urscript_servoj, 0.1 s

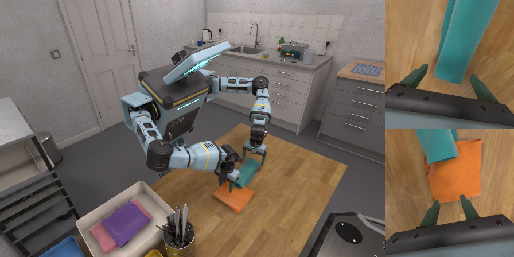R joints 114 26 -106 94 88 -74 -26, 505 -107 837, -1 0 -100, 100 8 -1, 49. L joints 121 36 -121 102 89 -62 -15, 484 192 802, -1 0 -100, -99 -17 1, 102. Torso joints 416. Base. Camera 917 -710 1651, -61 58 -54, 71 70 -4
servoj([1.9935, 0.4497, -1.8461, 1.6433, 1.5324, -1.2928, -0.4474]) # right
rq_move(141) # right
servoj([2.1047, 0.6222, -2.1142, 1.7762, 1.5479, -1.0739, -0.2633]) # left
rq_move(19) # left
set_torso([0.416])
set_base([0.000, 0.000, 0.0000])

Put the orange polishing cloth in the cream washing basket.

servoj([1.9903, 0.4542, -1.8417, 1.6409, 1.5310, -1.2953, -0.3710]) # right
rq_move(132) # right
servoj([2.1089, 0.6205, -2.1103, 1.7784, 1.5523, -1.0794, -0.2656]) # left
